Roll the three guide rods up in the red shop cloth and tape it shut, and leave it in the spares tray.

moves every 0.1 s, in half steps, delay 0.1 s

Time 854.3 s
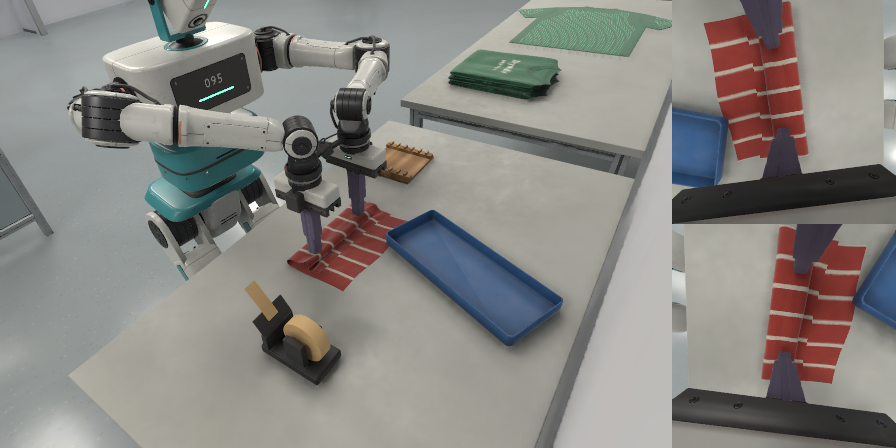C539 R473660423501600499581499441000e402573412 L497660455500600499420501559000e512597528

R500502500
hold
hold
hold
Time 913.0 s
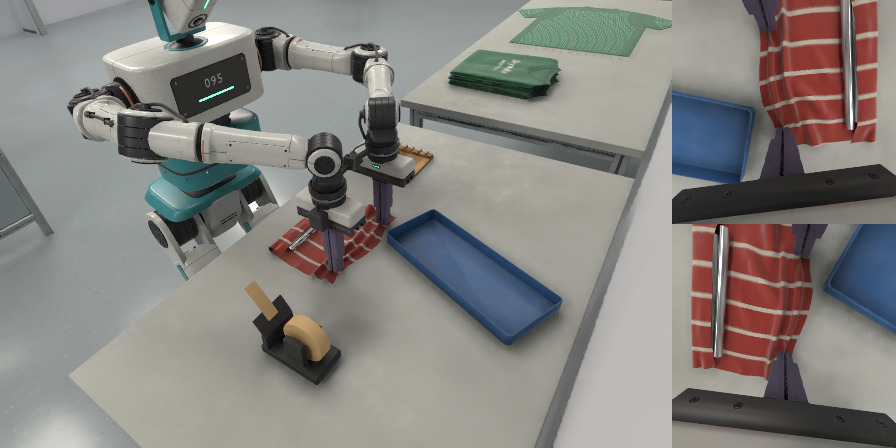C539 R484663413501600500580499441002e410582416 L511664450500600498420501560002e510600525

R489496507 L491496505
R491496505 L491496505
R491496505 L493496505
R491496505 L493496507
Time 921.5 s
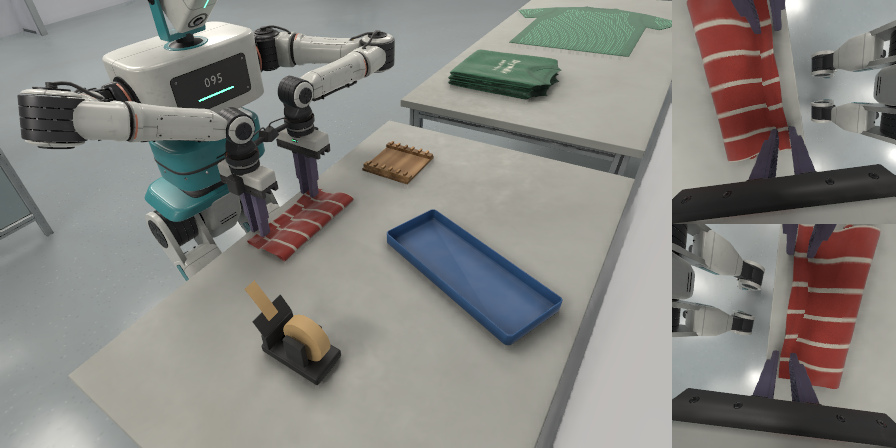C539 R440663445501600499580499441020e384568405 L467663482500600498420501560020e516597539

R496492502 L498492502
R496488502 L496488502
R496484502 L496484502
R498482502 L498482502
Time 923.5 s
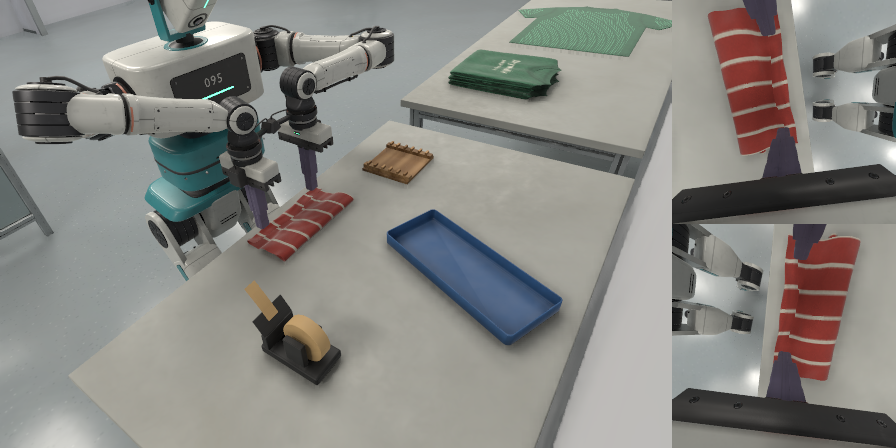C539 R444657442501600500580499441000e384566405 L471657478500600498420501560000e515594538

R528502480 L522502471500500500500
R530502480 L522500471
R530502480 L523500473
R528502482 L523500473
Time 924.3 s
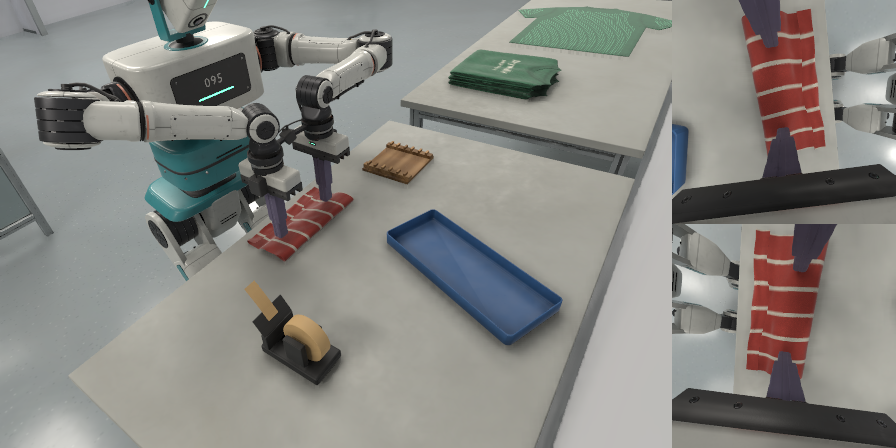C539 R454658435501600500580499441000e389569406 L479658468500600499420501560000e514595533

R500508500 L500510498
R500508500 L498508500
R500506498 L500506500
R500504498 L500504500
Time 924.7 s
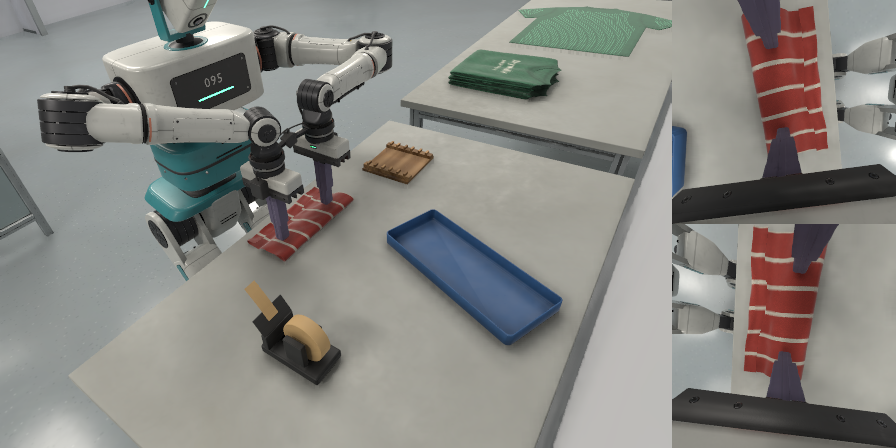C539 R455660435501600500580499441000e389570406 L479660467500600498420501560000e514596533

L500502500
R500502500
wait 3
L500502500
R500502500
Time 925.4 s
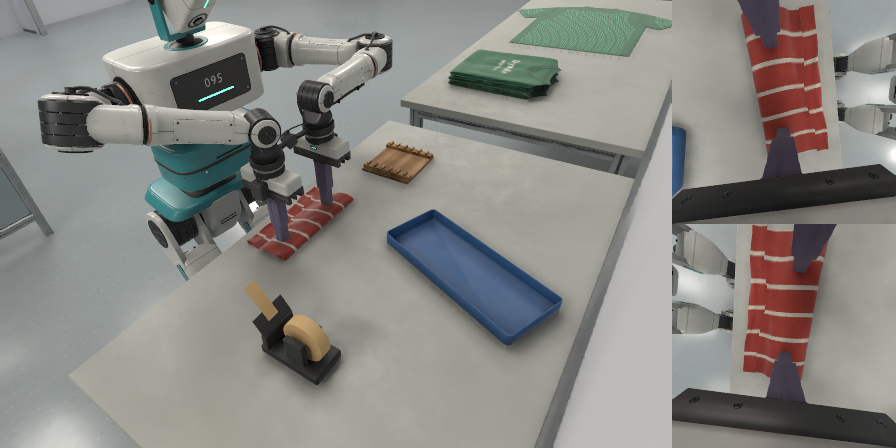C539 R454660435501600500580499441000e389570406 L479660467500600498420501560000e514596533

R500504500 L500504500
L500504500
R500504500 L500504500
R500504500
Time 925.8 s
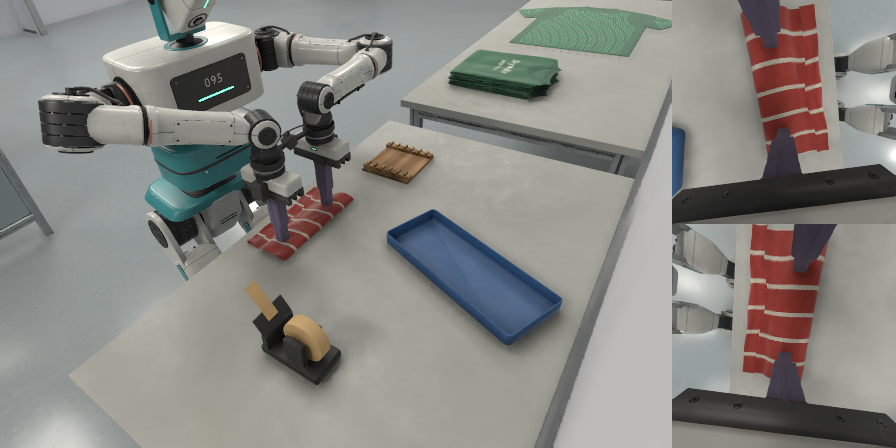C539 R455661435501600500580499441000e390571406 L479661467500600498420501560000e514596533

R502504500 L502504500
R504504498 L504504498
R505504495 L507504495
R507504493 L507504495
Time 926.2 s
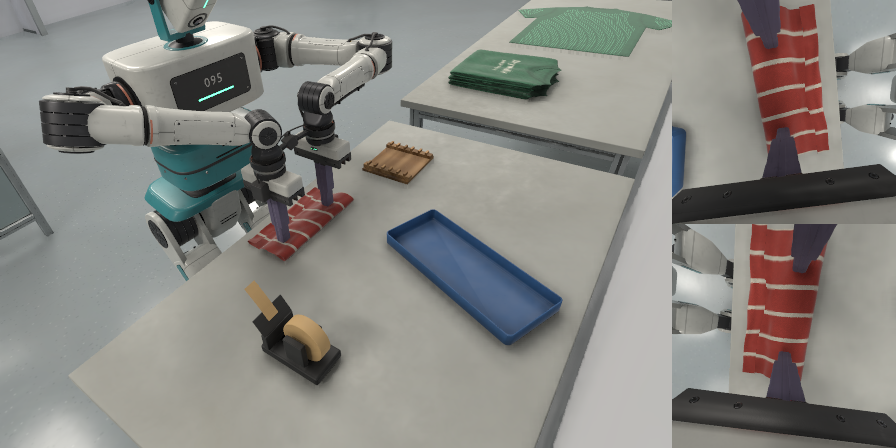C539 R455661434501600499580499441000e390571406 L479661467500600498420501560000e514597533

R507504493 L509504495
R507504493 L509502493
R507504493 L509504493
R507504495 L509504495
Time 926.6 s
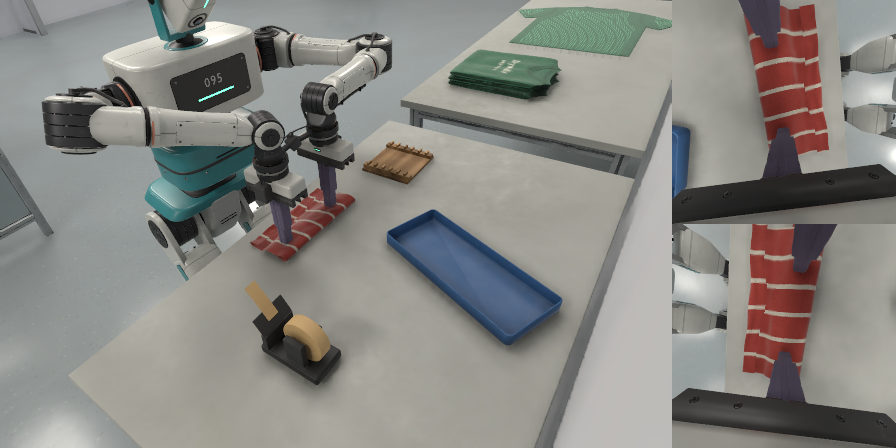C539 R457661433501600499580499441000e390571406 L481661466500600498420501560000e514597533

R509504495 L507502495
R509504493 L509502493
R507504493 L509504493
R507504493 L509504495
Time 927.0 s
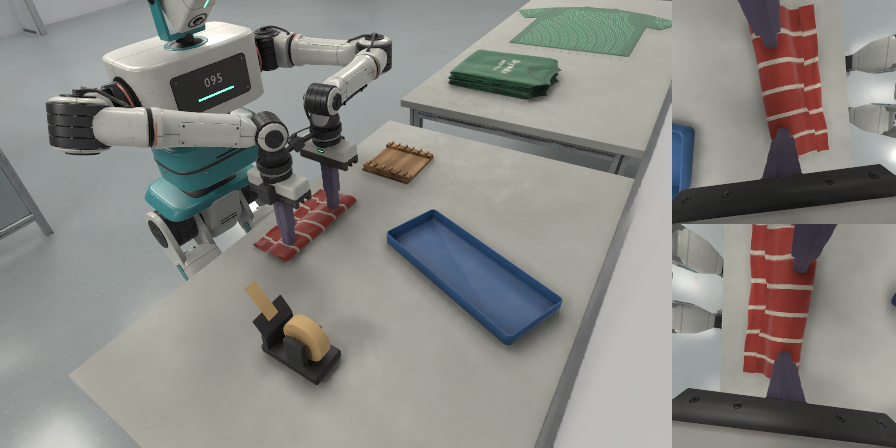C539 R459661432501600499580499441000e392572407 L483661464500600498420501560000e513597532

R507502495 L507502495
R507504495 L509502493
R509504493 L509502493
R509502493 L509504493
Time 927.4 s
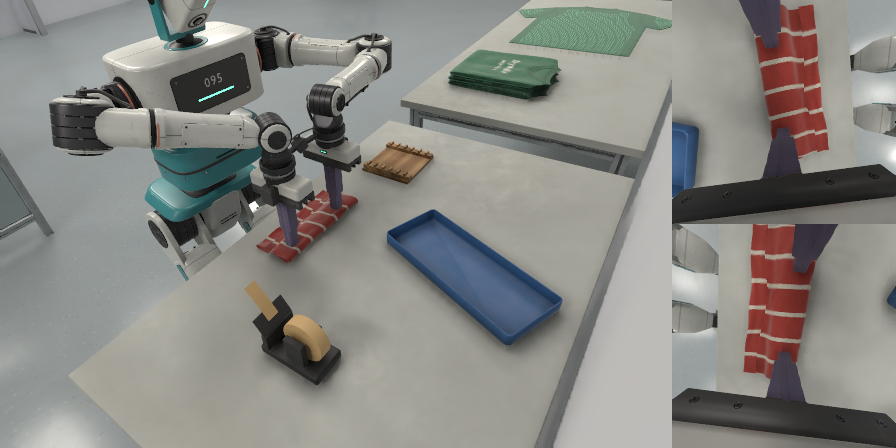C539 R460661430501600499581499441000e392572407 L485661463500600498420501560000e513597532

R507502495 L507504495
R506504497 L506502497
hold
hold
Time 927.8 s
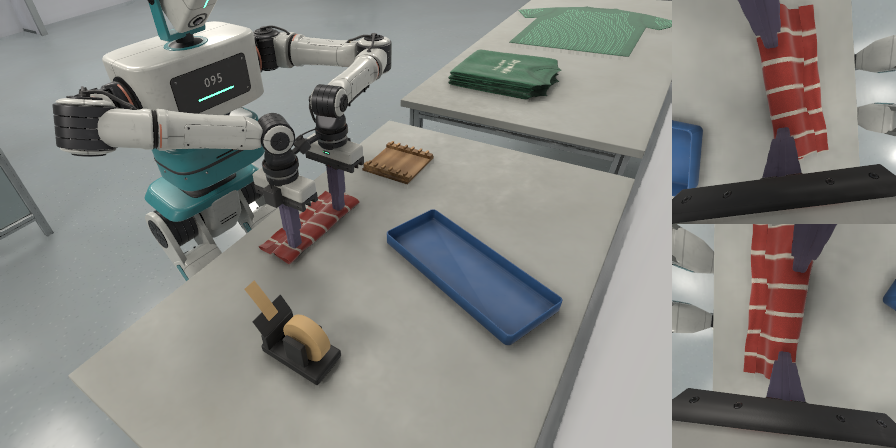C539 R462661429501600499580499441000e393573407 L486661462500600498420501560000e513597532

hold
hold
R502504498 L502504498
R504502498 L504504498
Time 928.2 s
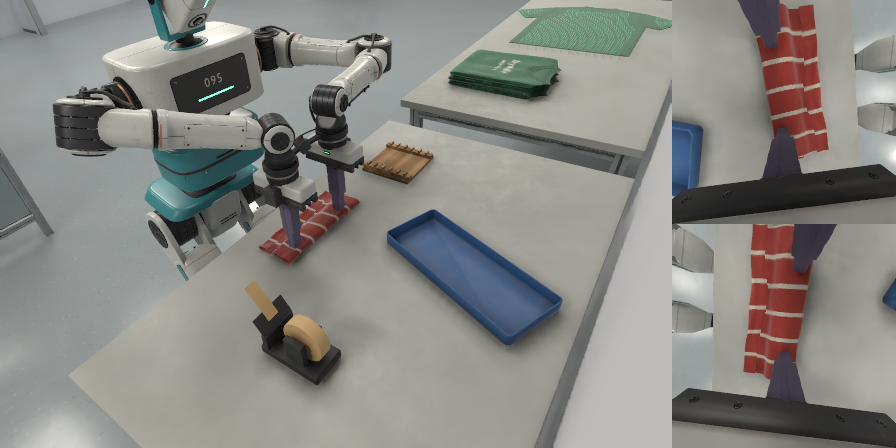C539 R462661429501600499580499441000e393573407 L486661462500600498420501560000e513597532

R505504495 L505502495
R507504495 L507502495
R509504495 L509504495
R509502493 L509504493
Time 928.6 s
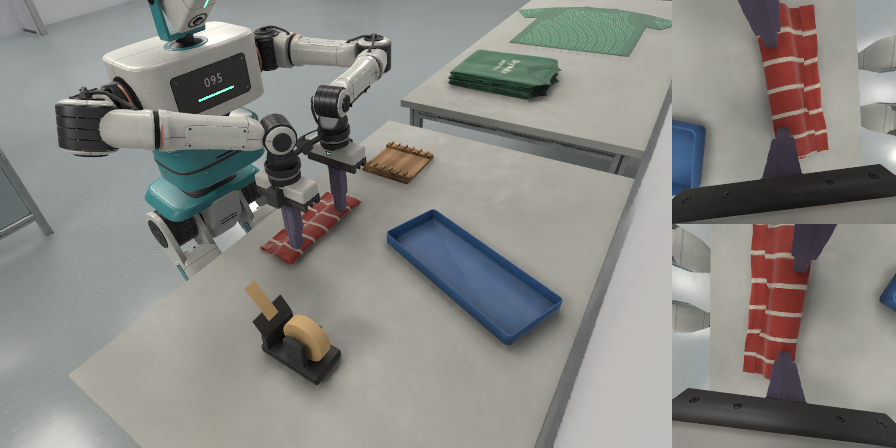C539 R463661428501600499580499441000e394573407 L487661461500600498420501560000e513597531

R509504493 L509502493
R509504493 L509504493
R509502493 L509504493
R509502493 L509502493
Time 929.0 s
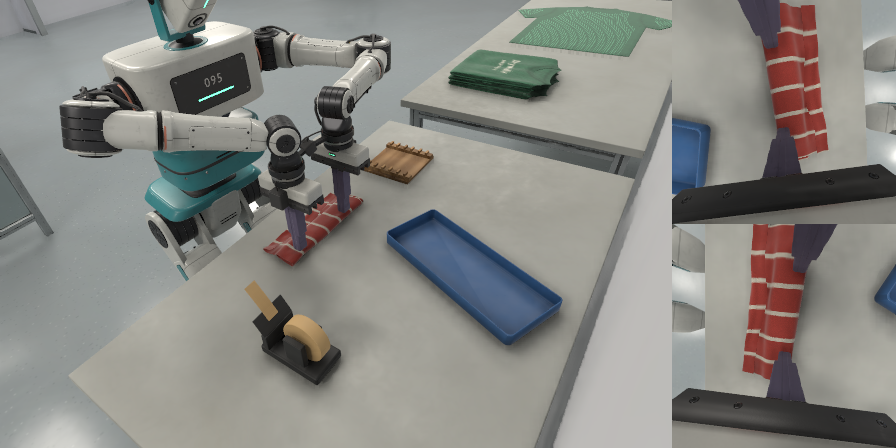C539 R465661427501600500580499441000e395574408 L489661459500600498420501560000e513597531

R509504493 L509502495
R509502493 L509502495
R507502495 L507504493
R505504495 L505504495
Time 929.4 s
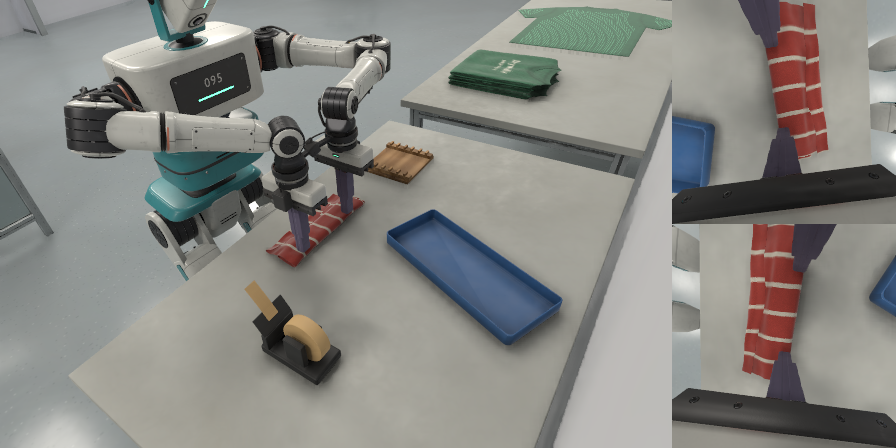C539 R467661426501600500580499441000e396575408 L491661458500600498420501560000e512597530

R504504498
hold
hold
hold
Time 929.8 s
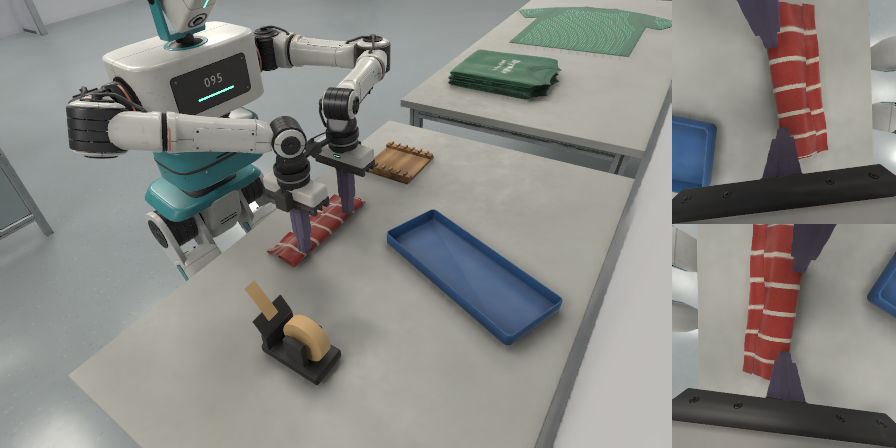C539 R467661425501600500580499441000e397575408 L491661458500600498420501560000e512597530

hold
R500502500 L500502498
R500498500 L500498498
R500496500 L500494500
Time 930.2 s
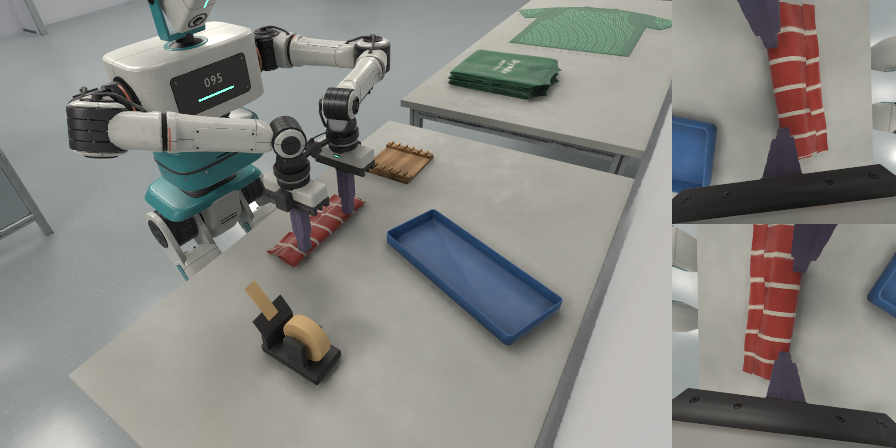C539 R467660425501600499581499441000e397575408 L491661458500600498420501560000e512597529

R498492502 L500492500
R495492507 L496490502
R491494509 L493492505
R487496512 L489494509
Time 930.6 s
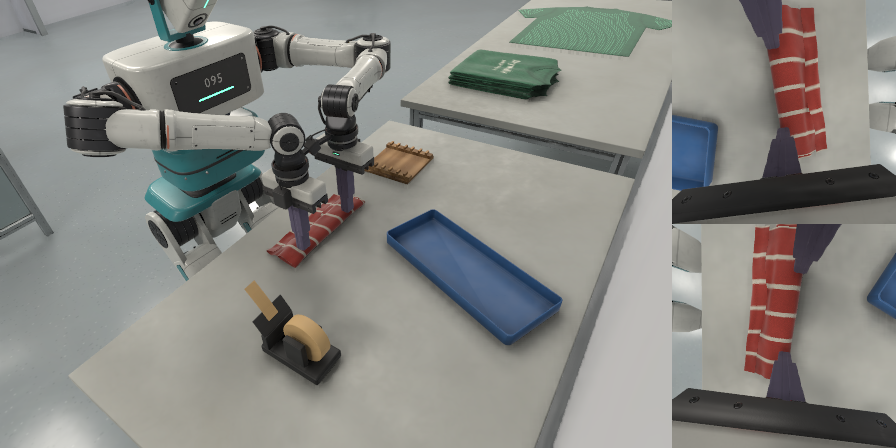C539 R466659426501600500580499441000e396574408 L491659458500600498420501560000e512596529

R484498514 L483498512
R482500514 L481500512
R481502512 L481500512
R485504510 L485502512
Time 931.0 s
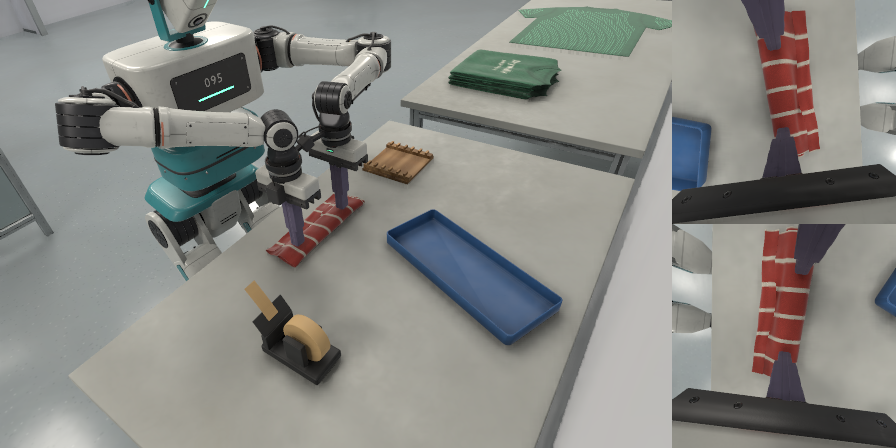C539 R463659429501600499580499441000e394573408 L487659461500600498420501560000e513596531

R491506507 L489504509
R496506502 L495506505
R498504500 L498506500
R500502500
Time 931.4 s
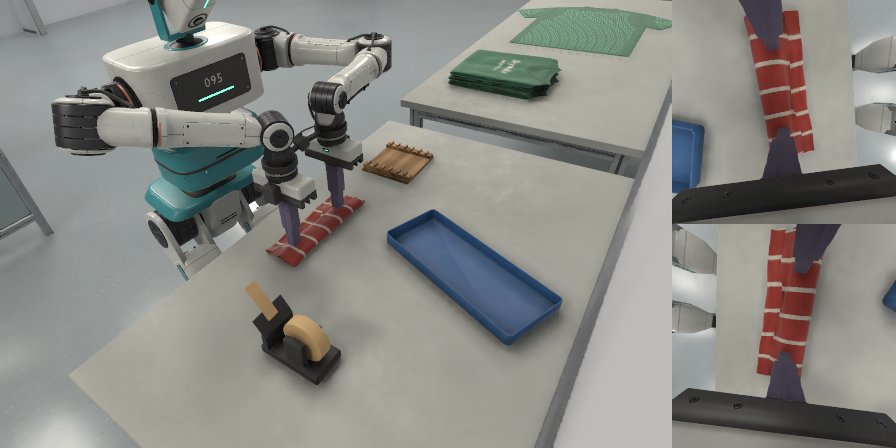C539 R461660430501600499580499441000e393572407 L485660462500600498420501560000e513596532

R500502500
hold
hold
hold
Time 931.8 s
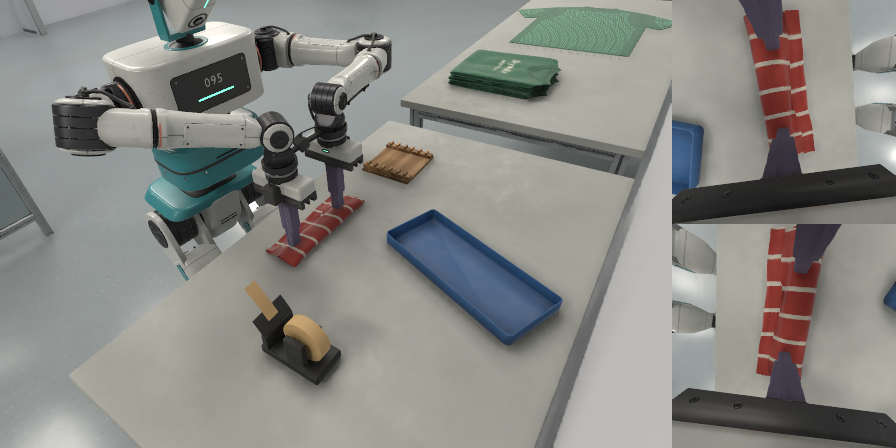C539 R461660430501600499580499441000e393573407 L485660462500600498420501560000e513596531

L500502500
R500502500
R500504500 L500504500
R500504500 L500504500
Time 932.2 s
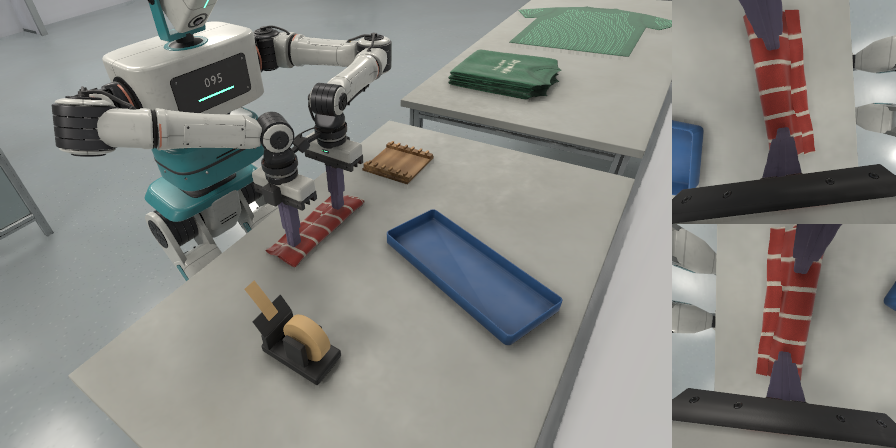C539 R461660430501600500580499441000e393573407 L485660462500600498420501560000e513596531

R502504500 L502504500
R504504498 L504504498
R507504495 L507504495
R509504495 L509504493
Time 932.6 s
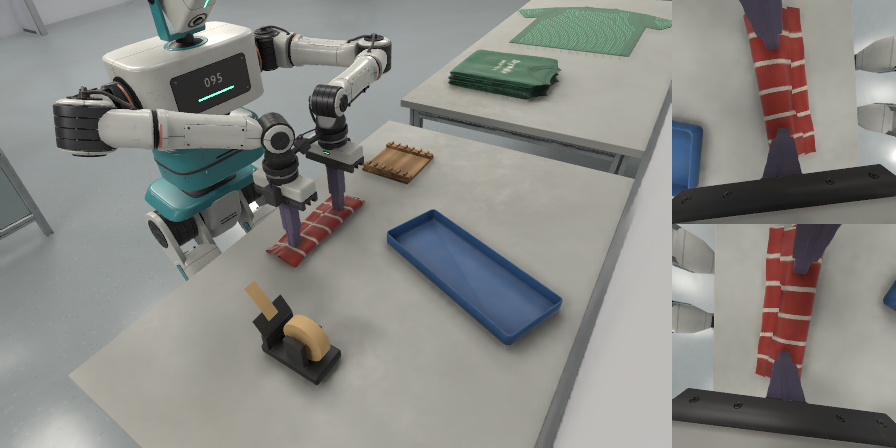C539 R462661430501600499580499441000e393573407 L486661462500600498420501560000e513597531

R509504493 L509504493
R509504493 L509504493
R509504493 L509504493
R509504493 L507504495
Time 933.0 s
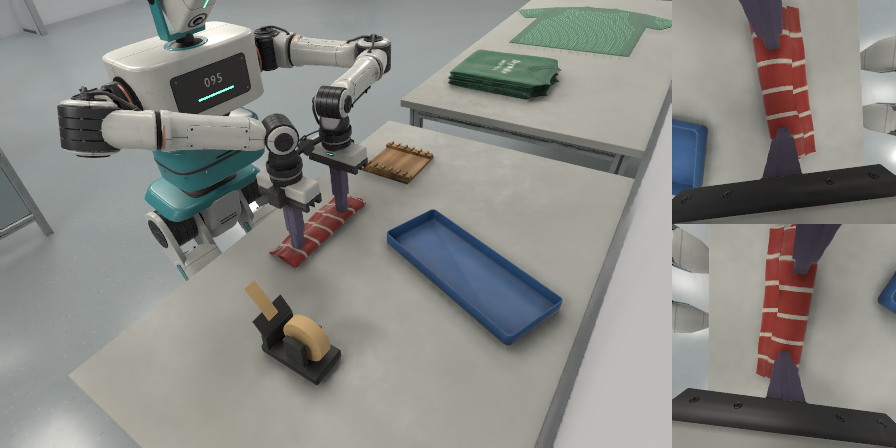C539 R464661428501600500580499441000e395574408 L488661460500600498420501559000e513597531

R509504493 L509504493
R509504493 L509504493
R509504493 L509504493
R509504493 L509504493
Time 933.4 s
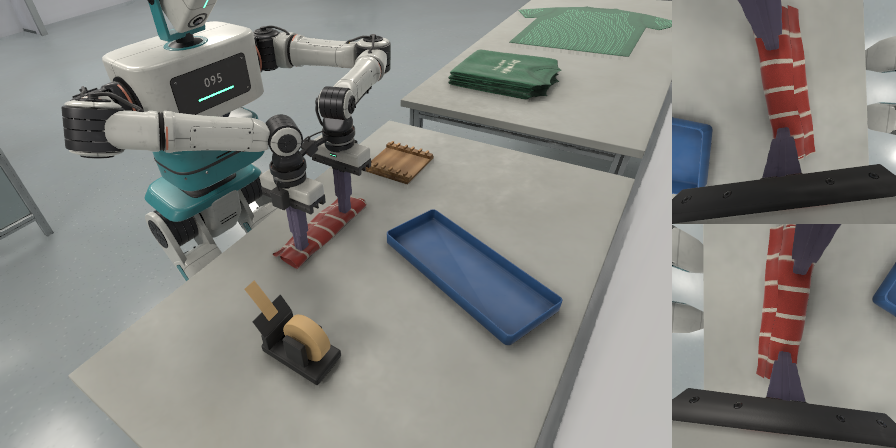C539 R466661427501600500580499441000e396574408 L490661459500600498420501559000e512597530

R509504493 L509504493
R509504493 L509502493
R509504493 L509502495
R509504493 L509504495
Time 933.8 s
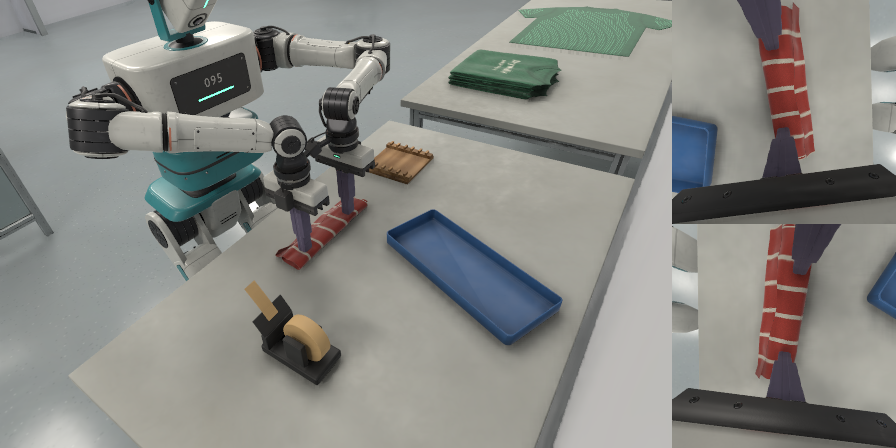C539 R468660425501600499580499441000e397575408 L492661457500600498420501560000e512597529

R509504493 L509504493
R509504493 L509504493
R509504493 L509504493
R509504493 L509502493
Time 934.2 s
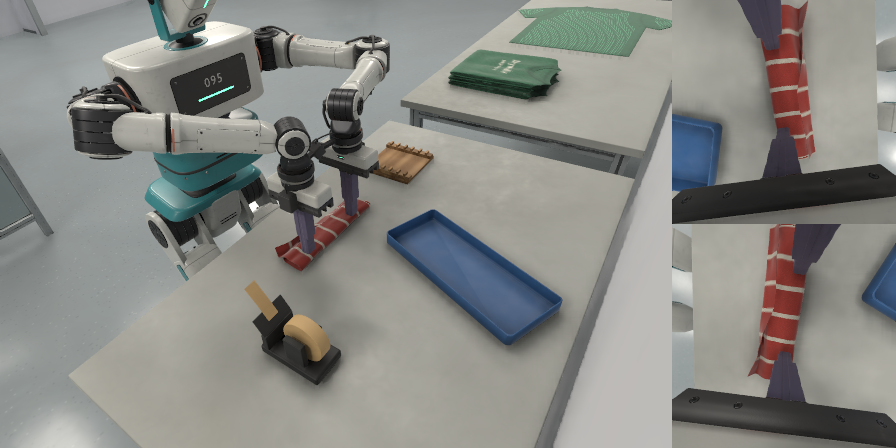C539 R470660424501600500580499441000e398576409 L494661456500600498420501559000e512597529

R507504495 L507504495
R505504495 L506504497
hold
hold
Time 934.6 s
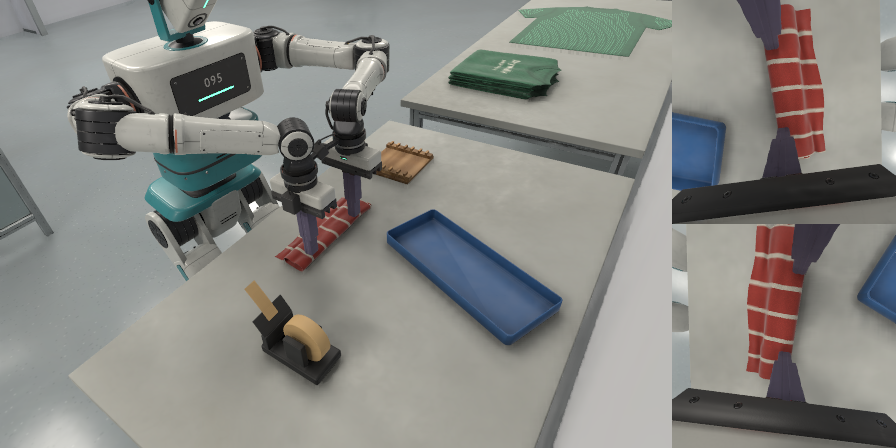C539 R471660423501600500580499441000e399576410 L495661455500600498420501560000e512597528

hold
R498502500 L500502500
R498498500 L500498500
R500494500 L500494500
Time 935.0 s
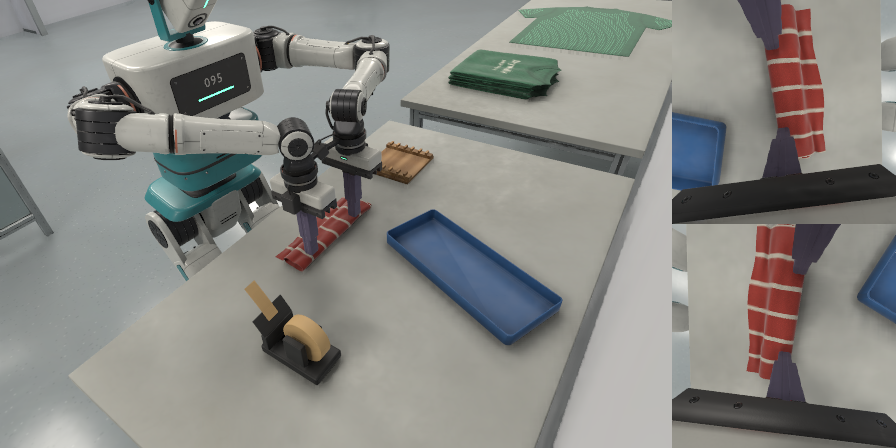C539 R471660423501600500580499441000e399576410 L495661455500600498420501560000e512597528

R500492500 L498490500
R496492502 L494490503
R491494507 L489494507
R485496512 L484498514
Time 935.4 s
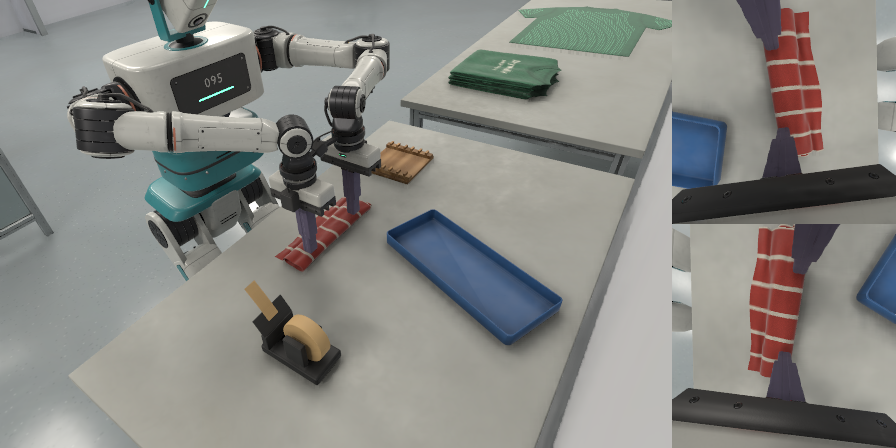C539 R470659423501600499580499441000e399575409 L494659455500600498420501560000e512596528

R482498514 L482500516
R482502514 L482500516
R483502512 L482502514
R487504510 L485504512
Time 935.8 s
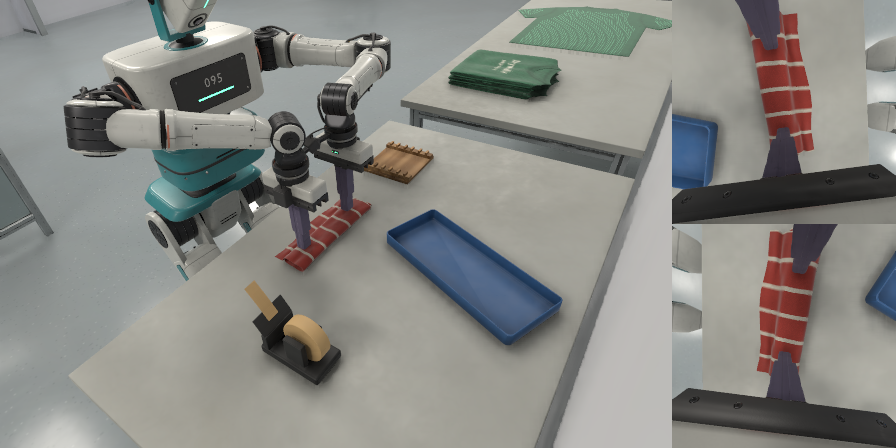C539 R467659426501600499580499441000e397574408 L490659459500600498420501560000e512596530

R493504507 L491506509
R498506502 L497506504
L500504500
hold
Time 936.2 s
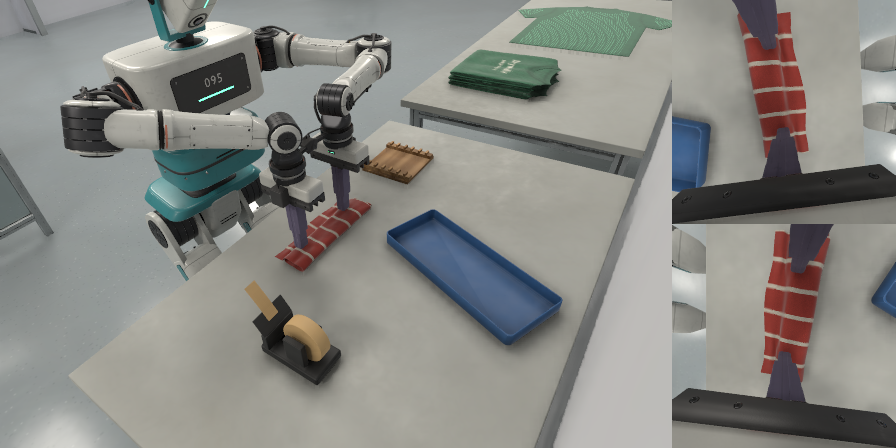C539 R465660428501600499580499441000e396574408 L489660460500600498420501560000e513596531

L500502500
hold
hold
R500502500
hold
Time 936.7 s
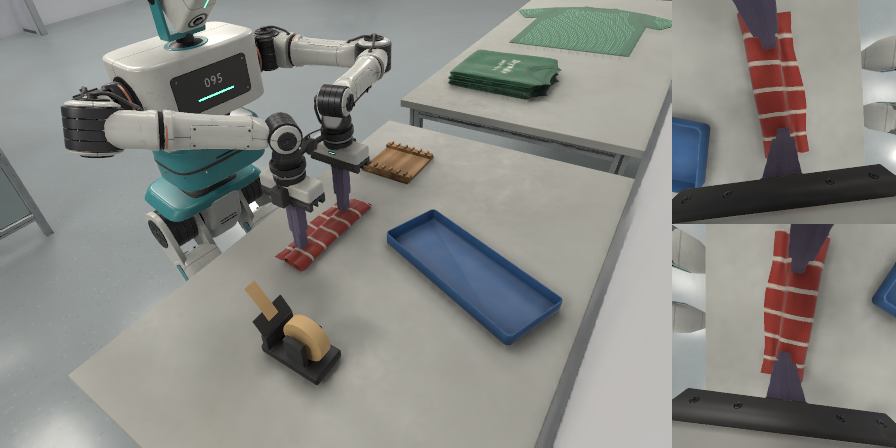C539 R465660428501600500580499441000e396574408 L489660460500600498420501560000e513597531

R500504500 L500502500
L500504500
R500504500 L500504500
R502504498 L502504498
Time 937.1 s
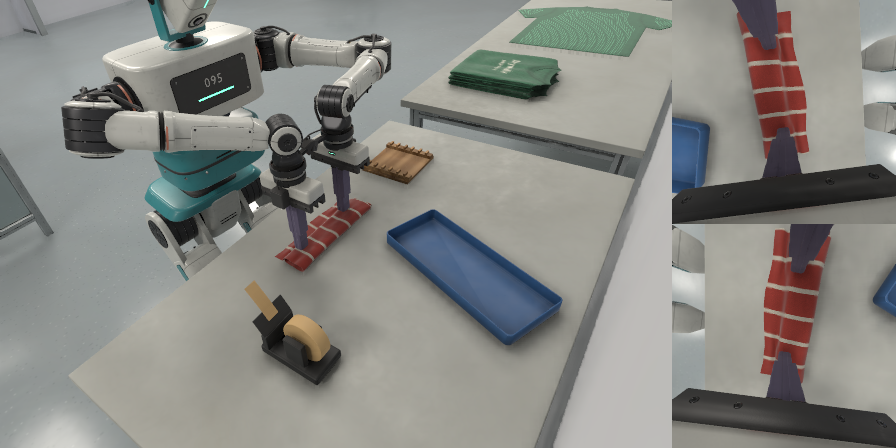C539 R465660428501600500580499441000e396574408 L489661460500600498420501560000e513597531

R504504498 L504504498
R505504495 L507504495
R507504493 L509504493
R509504493 L511504493
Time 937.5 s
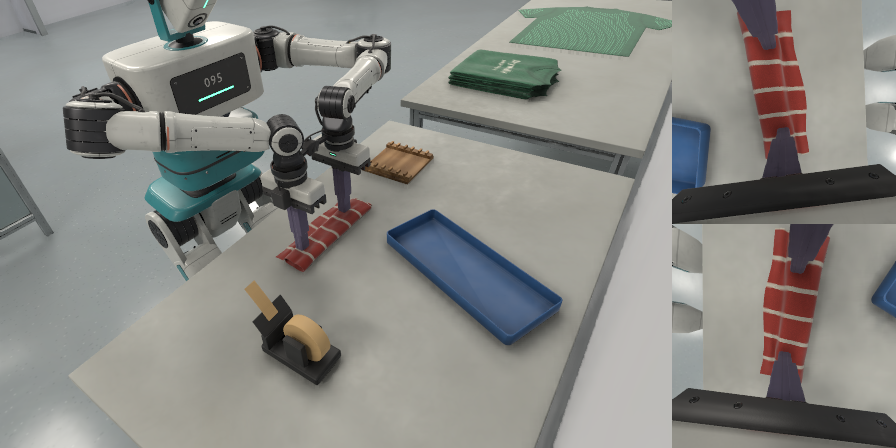C539 R466660427501600499580499441000e396575408 L489661460500600498420501560000e513597531

R509504493 L511504493
R509504493 L511504493
R509504493 L509504493
R509504493 L509504493
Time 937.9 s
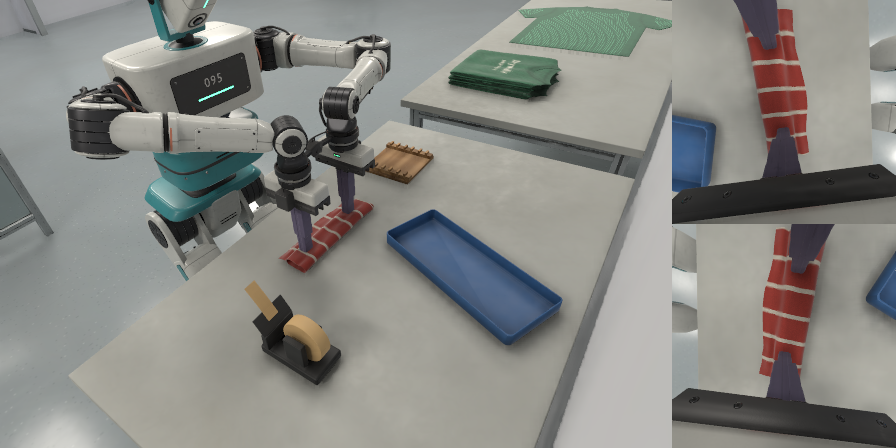C539 R468660425501600499580499441000e398575409 L492661458500600498420501560000e512597530

R511504493 L511504493
R511504493 L511504493
R509504493 L511502493
R509504493 L509504493
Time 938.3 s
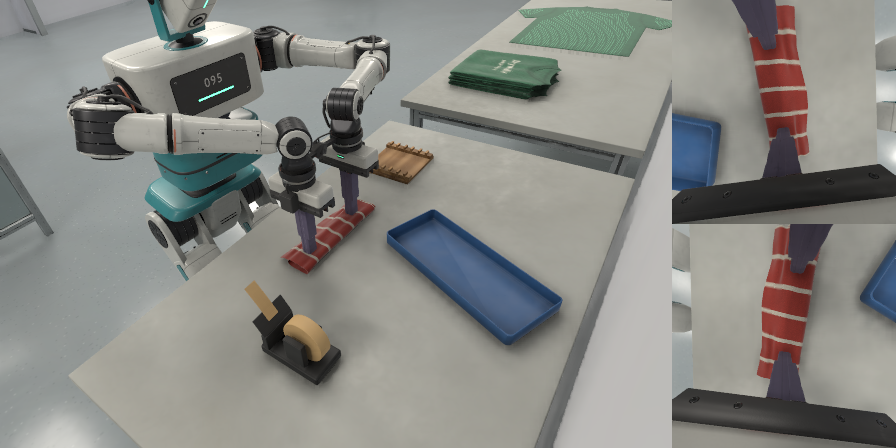C539 R470660424501600499580499441000e399576409 L494661457500600498420501559000e512597529

R509504493 L509504493
R509504493 L511502493
R511504493 L511504493
R509504493 L511504493
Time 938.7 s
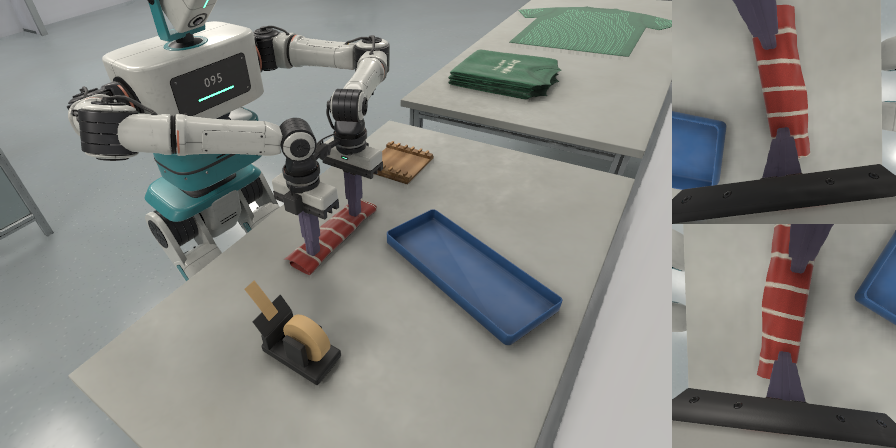C539 R472660422501600499580499441000e400577410 L496661455500600498420501559000e512597528

R509504493 L509504493
R509504493 L509502493
R511504493 L511504493
R511504493 L511504493
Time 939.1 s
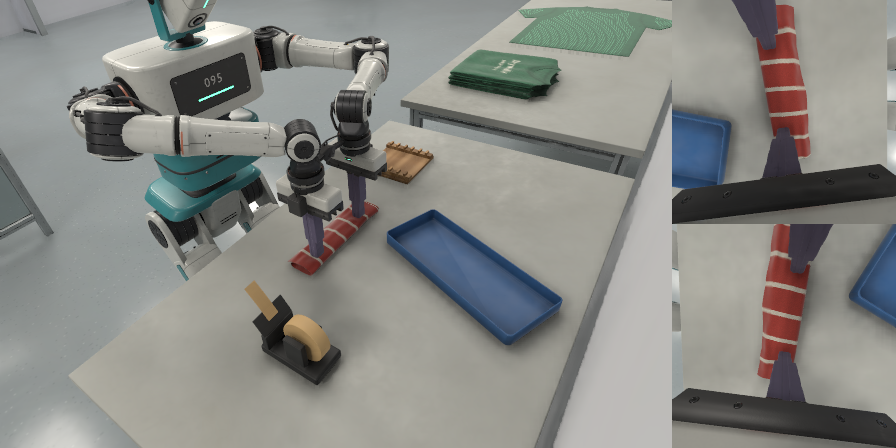C539 R474660421501600499580499441000e402578411 L498661453500600498420501560000e511597527

R509504493 L511504493
R509504493 L511504493
R509504493 L509502493
R507504495 L507504493
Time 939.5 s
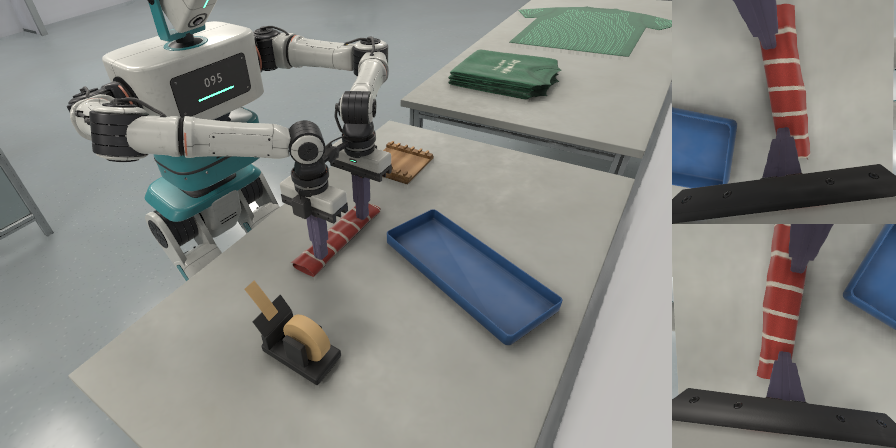C539 R477660419501600499580499441000e404579412 L500661452500600498420501560000e510597526

R506504497 L505504495
hold
hold
R500504500
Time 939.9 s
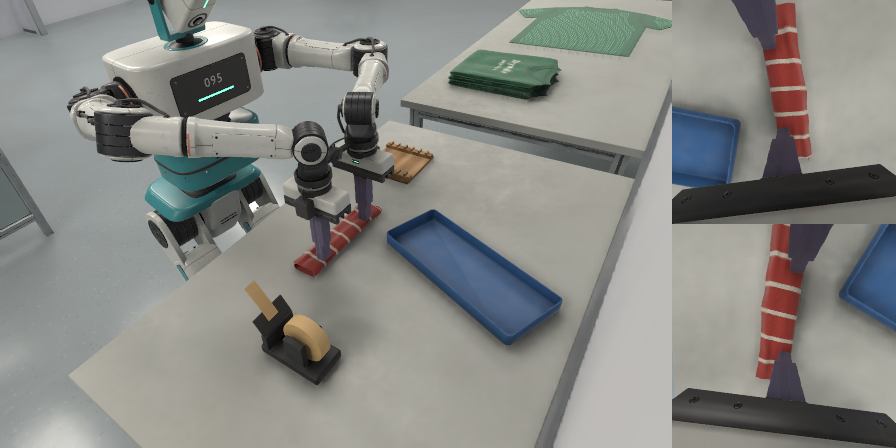C539 R478660418501600499580499441000e405579412 L501661451500600498420501560000e510597525

hold
L502502500
R500502500
R500498500 L502498500
R500494500 L500494500
